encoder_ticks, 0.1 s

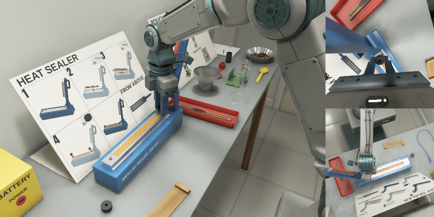R joints 1 26 -18 95 9 61 97, 561 -135 95, 0 0 -100, -87 49 0, 26. Torso joints 404. Camera 204 443 544, 43 -71 -55, -85 -52 0
2063,2348,1839,3125,2153,2737,3148,26,404

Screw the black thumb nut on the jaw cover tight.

2030,2354,1793,3125,2178,2740,3338,16,404
